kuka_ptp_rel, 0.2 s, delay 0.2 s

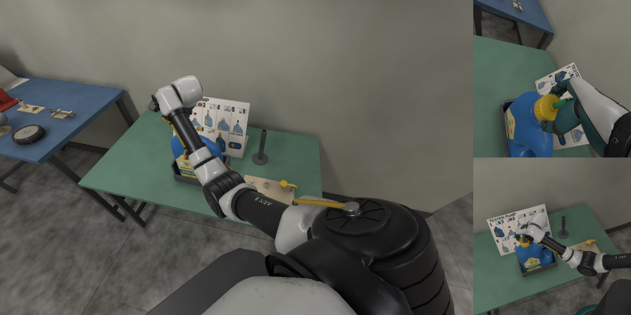R joints 45 -2 78 -4 -85 3, 644 -220 325, 0 1 -100, 100 -6 0, 53, tips 15 12 124, 24 79 125, 6 79 125, -9 40 60, -21 40 54. Torso joints 405. Base. Head -36 49. Camera 60 -49 804, 52 -39 -76, -59 -81 1

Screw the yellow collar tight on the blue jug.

PTP_REL {A1 4.02, A2 -2.55, A3 -10.44, A4 -12.31, A5 -4.15, A6 23.36}
GRIP(37.8)
SET_little({little_x -0.2, little_y 0.7, little_z -1.0})
